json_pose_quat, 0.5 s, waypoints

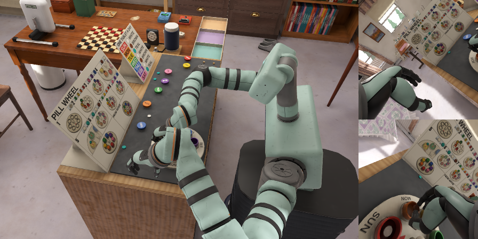R 526 73 51, -9 0 -100, 99 -14 -9, 5, tips 14 26 90, 15 51 91, 5 36 59. L 510 300 209, 0 0 -100, -100 7 0, 45, tips 13 -11 105, 18 -69 106, 3 -68 105. Camera 325 713 881, 15 -68 -72, -98 -22 1
{"right": {"position": [0.526, 0.073, 0.051], "rotation": [0.027, -0.754, -0.655, 0.035], "gripper": 0.005, "thumb": [0.014, 0.026, 0.090], "index": [0.015, 0.051, 0.091], "middle": [0.005, 0.036, 0.059]}, "left": {"position": [0.510, 0.300, 0.209], "rotation": [0.003, 0.682, -0.732, 0.000], "gripper": 0.045, "thumb": [0.013, -0.011, 0.105], "index": [0.018, -0.069, 0.106], "middle": [0.003, -0.068, 0.105]}}

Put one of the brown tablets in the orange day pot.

{"right": {"position": [0.526, 0.072, 0.046], "gripper": 0.007, "thumb": [0.014, 0.024, 0.090], "index": [0.015, 0.052, 0.091], "middle": [0.005, 0.036, 0.060]}, "left": {"gripper": 0.046, "thumb": [0.013, -0.010, 0.105], "middle": [0.003, -0.069, 0.106]}}
